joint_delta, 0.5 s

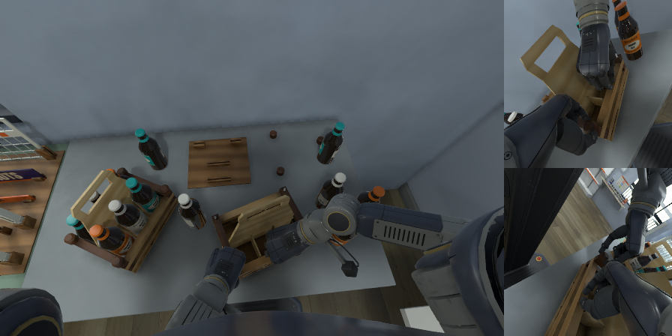R joints 78 55 -140 111 70 -42 -71, 218 -92 87, 12 5 -99, -33 95 1, 0, tips 15 37 124, 16 57 126, 6 44 74, -9 40 66, -21 39 59. L joints -4 -52 -32 120 -35 -38 14, 182 26 109, 0 0 -100, -91 41 0, 8, tips 16 -32 124, 15 -66 125, 6 -45 63, -10 -42 56, -22 -41 51. Torso joints 748. Base. Head -6 60. Camera 96 -7 773, 50 -5 -87, -10 -99 0

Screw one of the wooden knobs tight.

R499497497488496502496501t500500501i500502500m500500500r500500500l500500500 L451523525510554483462492t503466483i507535483m500500500r500500500l500500500 B500500500 E500500
